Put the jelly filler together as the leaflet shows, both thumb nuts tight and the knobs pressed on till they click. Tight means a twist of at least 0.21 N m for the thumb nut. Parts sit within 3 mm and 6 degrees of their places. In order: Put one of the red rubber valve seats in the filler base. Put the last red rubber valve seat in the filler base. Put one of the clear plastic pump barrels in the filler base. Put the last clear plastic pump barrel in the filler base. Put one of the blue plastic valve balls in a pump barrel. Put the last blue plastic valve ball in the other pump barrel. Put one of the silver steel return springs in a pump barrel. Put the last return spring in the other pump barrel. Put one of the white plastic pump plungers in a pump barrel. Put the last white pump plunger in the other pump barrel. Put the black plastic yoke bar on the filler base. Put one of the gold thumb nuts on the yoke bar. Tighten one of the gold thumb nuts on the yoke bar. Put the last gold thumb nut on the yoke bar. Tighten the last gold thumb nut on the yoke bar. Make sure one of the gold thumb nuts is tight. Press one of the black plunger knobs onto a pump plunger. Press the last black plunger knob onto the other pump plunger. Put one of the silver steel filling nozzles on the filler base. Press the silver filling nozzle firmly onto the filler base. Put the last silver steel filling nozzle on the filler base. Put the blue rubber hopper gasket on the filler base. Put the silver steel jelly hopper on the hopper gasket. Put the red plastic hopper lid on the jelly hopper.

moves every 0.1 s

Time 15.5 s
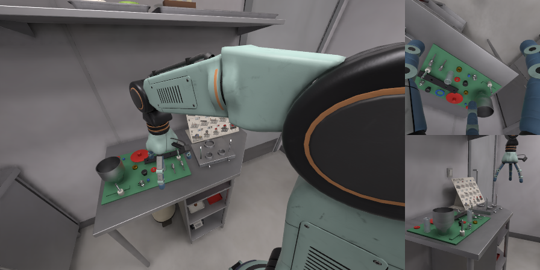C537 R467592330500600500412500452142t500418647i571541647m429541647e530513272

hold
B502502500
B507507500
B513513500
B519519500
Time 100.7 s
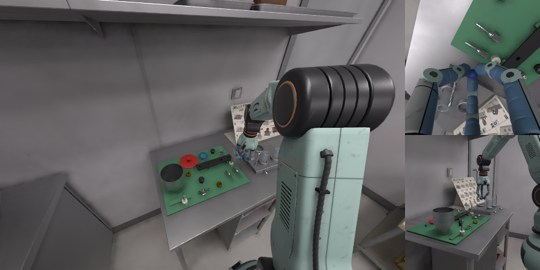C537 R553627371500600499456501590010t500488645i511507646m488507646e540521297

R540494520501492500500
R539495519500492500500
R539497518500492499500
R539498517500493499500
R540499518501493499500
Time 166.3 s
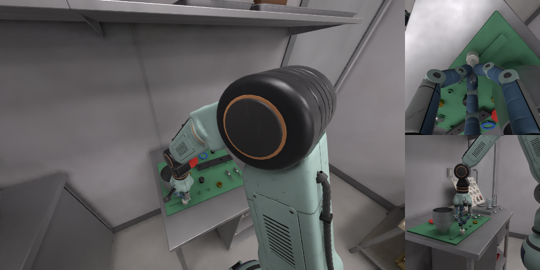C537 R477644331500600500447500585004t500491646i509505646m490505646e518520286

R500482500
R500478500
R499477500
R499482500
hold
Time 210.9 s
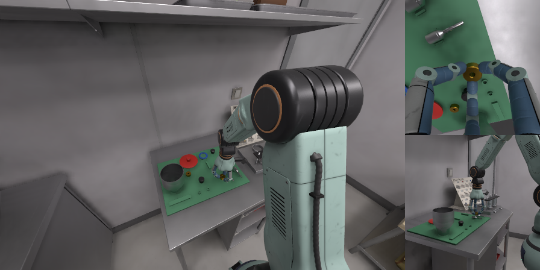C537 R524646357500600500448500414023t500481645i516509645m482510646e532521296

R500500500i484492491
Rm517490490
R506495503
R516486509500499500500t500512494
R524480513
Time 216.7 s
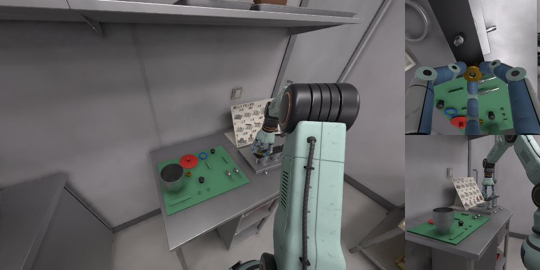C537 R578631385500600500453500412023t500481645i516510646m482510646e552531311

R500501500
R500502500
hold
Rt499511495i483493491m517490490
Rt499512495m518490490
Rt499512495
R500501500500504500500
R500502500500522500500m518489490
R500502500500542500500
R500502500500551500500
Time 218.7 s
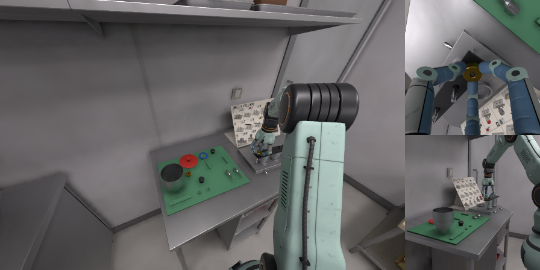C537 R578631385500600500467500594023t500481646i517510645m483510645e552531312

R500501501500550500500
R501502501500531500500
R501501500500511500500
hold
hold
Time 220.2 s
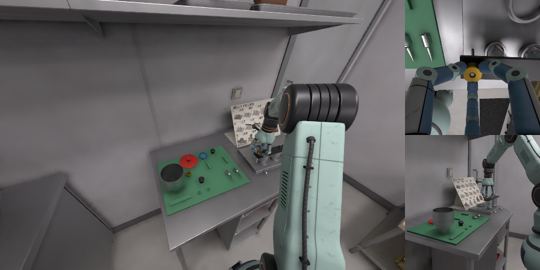C537 R578632386500600500597500475023t500481646i517510645m483510645e552531312

R500502499500551500500
R500502499500552500500
R500502499500552500500
R500502499500552500500
R500502499499553500500
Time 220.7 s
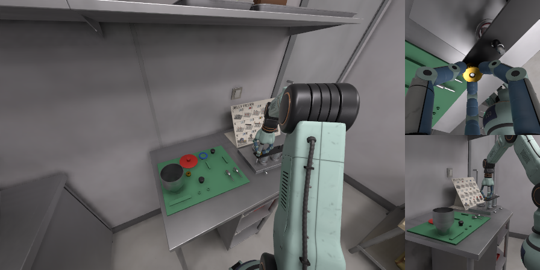C537 R578632386500600501534501406023t500481646i516510645m482510645e552531311

R500502500499548500500
R499502500500530500500
R499501500500510500500
hold
Rt499511495i483494492m517490491
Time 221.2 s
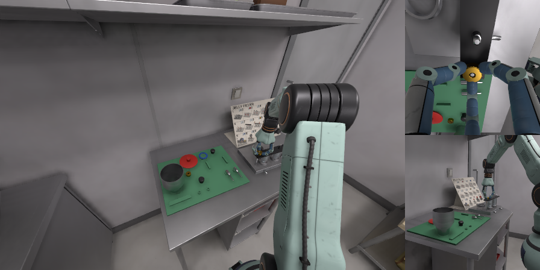C537 R578632386500600500489500401023t500481646i516510645m482510645e552531312

R499502500500500500500t499509496i487495494m513492493
Rt500503499i495498498m505497498
Rt500499500i501501500m499500500
Rt500497500i503502500m497501500
Rt500496500i503502500m497502500
hold
Rm499500500
Rt500499500i501501500
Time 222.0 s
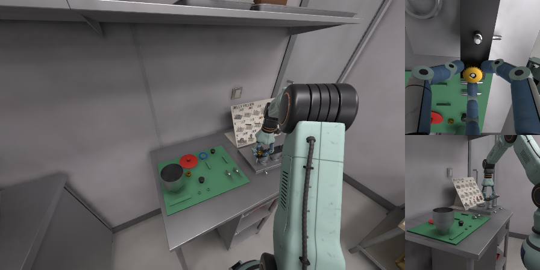C537 R578632386500600500489500401031t500477646i520512646m479512646e552531312

R500500500500496500500t500498500i502501500m499500500
R500500500500478500500t500498501i502501501m499501501
R500500500500459500500t500498501i502501501
R500500500500449500500i502500501
R500500500500448500500t500499500m500501500
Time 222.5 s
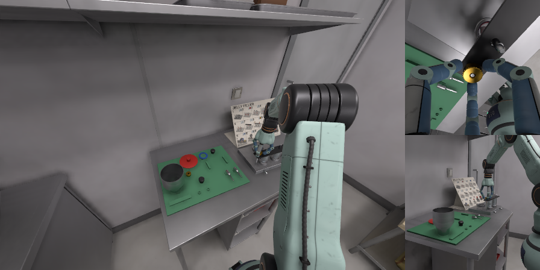C537 R578632386500600500548500412036t500474647i522513647m477513647e552531312

R500500500500448500500i501500500m500501500
R499500500500448500500
R499500500500448500500
R500500500500447500500
R500500500500447500500
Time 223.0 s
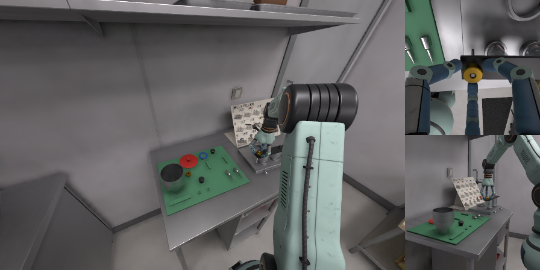C537 R578632386500600500600500492037t500474647i523513647m478513646e552531312

R500500500500447500500
R500500500500448500500
R500500500500448500500
R500500499500448500500
R500500499500448500500
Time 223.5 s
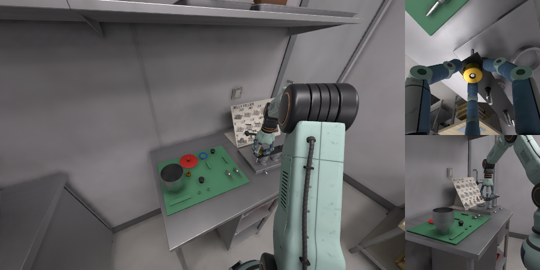C537 R578632385500600500562500579037t500474647i523513647m478513646e552531311

R500500499500448500500
R500500500499449500500
R500500500499448500500
R500500500500448500500
R500500500500448500500
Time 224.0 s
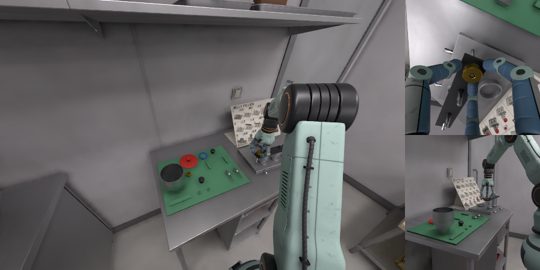C537 R578632385500600500469500595037t500474647i523513647m478513646e552531311

R500500500500449500500
R500500500500449500500
R501500500500448500500
R501500500500448500500
R500500500500448500500
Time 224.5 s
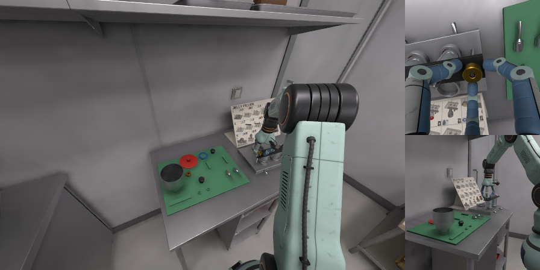C537 R578632385500600500404500528037t500474647i523513647m478513646e552531312

R500500500500448500500
R501500500500448500500
R501500500500448500500
R500500500500448500500
R500500500500448500500
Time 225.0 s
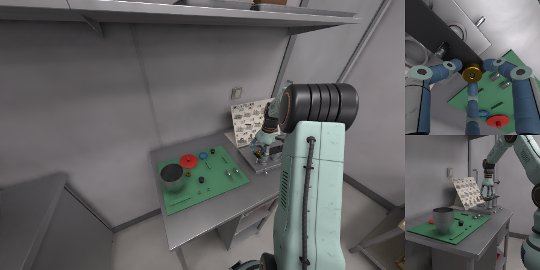C537 R578632385500600500424500435037t500474647i523513647m478513646e552531312

R500500500501452500500
R500500501501470500500
R500500500500489500500
hold
hold
Rt500505500i496498500m504497500
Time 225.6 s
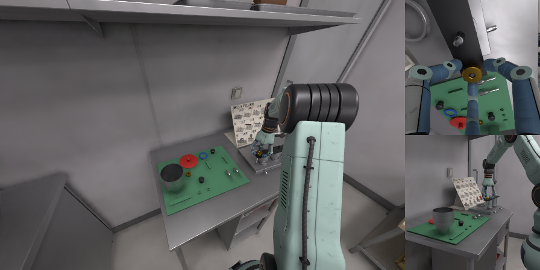C537 R578632385500600500453500412037t500474647i523513647m478513646e552531312

hold
Rt500505500i496498500
Rt500501500i499499500m501499500
Rt500503499i495497498m505497498
Rt500505498i493496497m508496497
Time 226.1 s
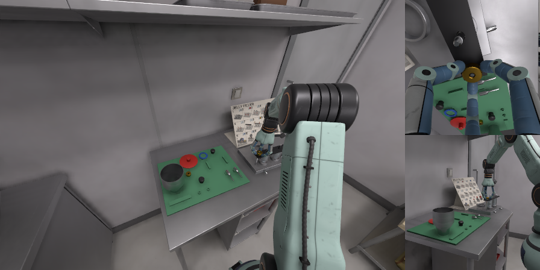C537 R578632385500600500453500412026t500479646i518510646m481511647e552531312

R500500500500504500500t500504498i495497497m506497497
R500500500500522500500t500505498i495497498m507496497
R500500500500541500500t500506498i493496497m508495496
R500500499500550500500t500507498i492496497m509493496
R500500499500552500500t500508497i490495496m510492495
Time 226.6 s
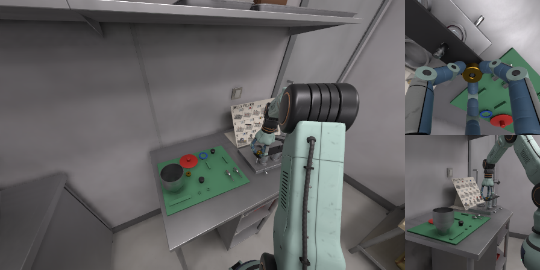C537 R578632385500600500411500455024t500480646i517509646m482511646e552531311

R500500499500553500500t500509496i489495495m511492494
R500500500500553500500t500510495i488494494m513491493
R500500500500552500500t500510496
R500500499500552500500
R500499499500552500500
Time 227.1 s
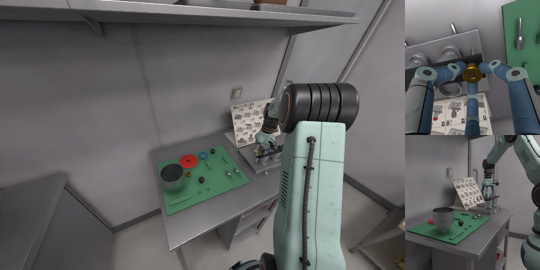C537 R578632385501600500413500550024t500481646i516510645m482511646e552531311

R500500500500552500500
R499500500500552501500
R499500500500552501500
R500500500500552500500
R499500500500552500500
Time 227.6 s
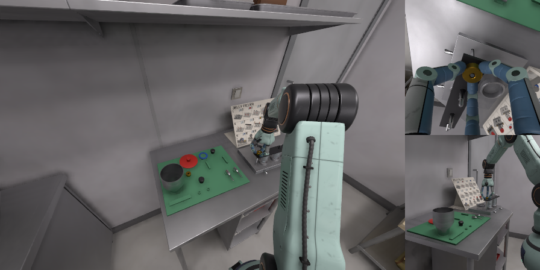C537 R578632385500600500493500600024t500481646i517510645m482511646e552531312

R499500500500552500500
R500500500500552500500
R500500500500552500500
R499500500500552500500
R499500500500551500500
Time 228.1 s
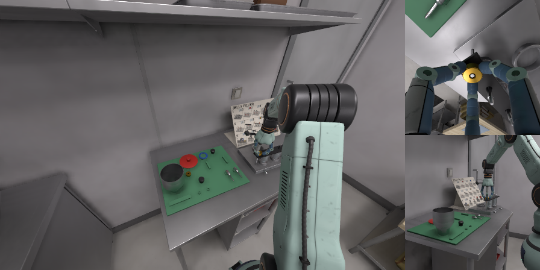C537 R578633385500600500579500561024t500481646i516510645m482511646e552531312

R500500500500552500500
R500500500501553500500
R500500500501553500500
R500500500500553500500
R500500500500551500500
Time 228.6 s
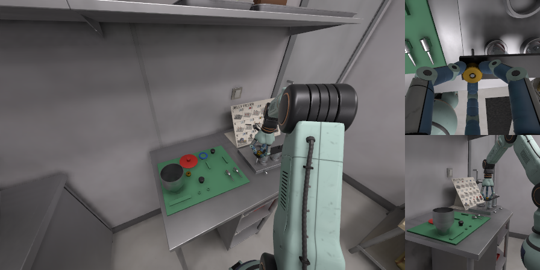C537 R578633385500600500595500468024t500481646i517510645m482511646e552531312

R500500500500552500500
R500499500500552500500
R500500500500552500500
R500500500500552500500
R500499500500552500500
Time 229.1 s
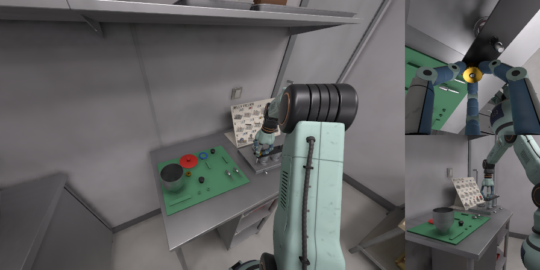C537 R578633385500600500526500403024t500481646i517510645m482511646e552531312

R500500500500549500500
R500500500500531500500
hold
Rt500508496i490496496m510492495
R500499500500500500500t500506497i492497497m508493496
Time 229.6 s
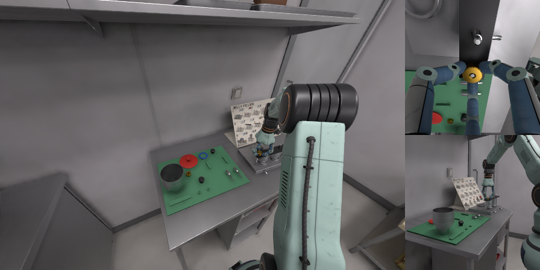C537 R578633385500600500489500401024t500480646i517510646m482511646e552531312

hold
Rt500505498i494497497m506495497
Rt500502499i498499499m502498499
Rt500499500i501500500m499501500
Rt500497500i503502500m498502500
R500500500t500496500i503502500m497502500
hold
Rt500497500i502501500
Ri502501500
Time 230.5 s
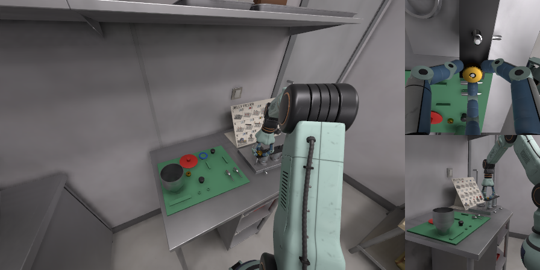C537 R578632385500600500489500401033t500475646i521512646m478513646e552531312

R500500500500497500500m499500500
R500500500500478500500t500499500
R500500500500459500500
R500500500500450500500i501500500
R500500500500447500500
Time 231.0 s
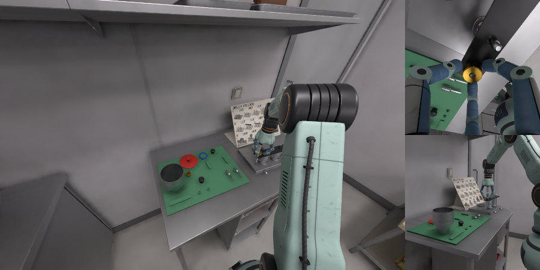C537 R578632385500600500539500408036t500474646i522513646m478513646e552531312

R499500500500448500500
R499500501500449500500
R500500501500448500500
R500500500500448500500
R500500499500448500500
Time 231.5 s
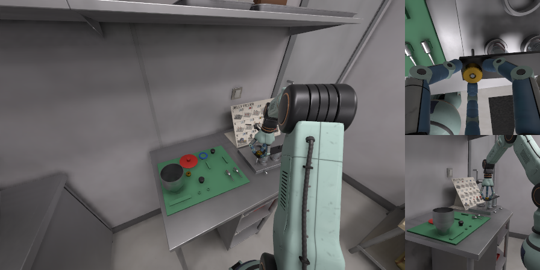C537 R578632386500600500598500482036t500474646i523513646m478513646e552531312

R499500500500448500500
R499500500500448500500
R500500500500448500500
R500500499500447500500
R500500499500448500500
